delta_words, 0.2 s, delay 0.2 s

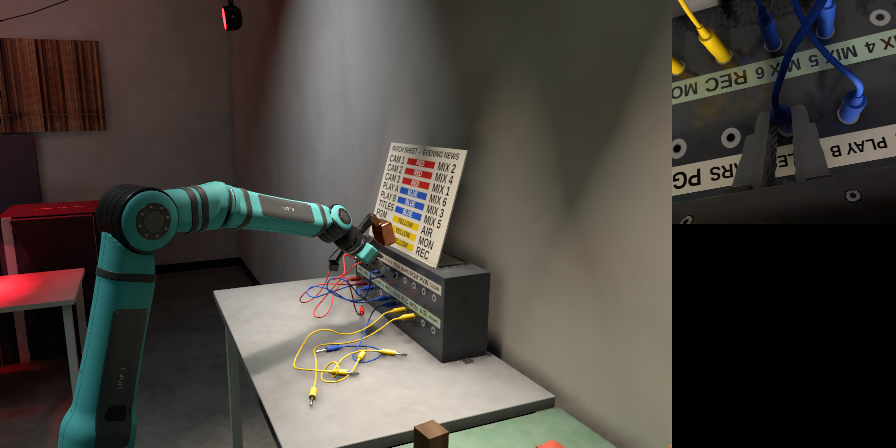R 138 441 1446, 67 70 25, -34 0 94, 13. Camera 604, 0 20 98, 100 1 0

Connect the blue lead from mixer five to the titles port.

R right 4 down 1 away 2 tipright 1 close 13
